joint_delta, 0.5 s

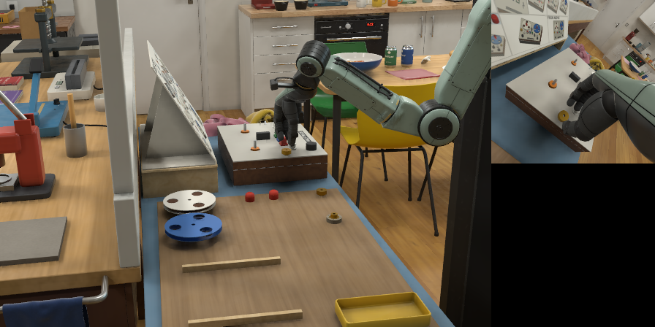R joints 67 17 108 -36 -106 54, 182 -519 127, 1 0 -100, -73 -68 0, 33, tips 19 30 148, 30 82 150, 8 83 150, -13 48 79. Torso joints 720. Base. Camera 1725 138 656, -84 -43 -34, -45 89 -2

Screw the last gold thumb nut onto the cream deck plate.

R498443598574548344499t500499500i500500500m500500500r500500499 B500500500
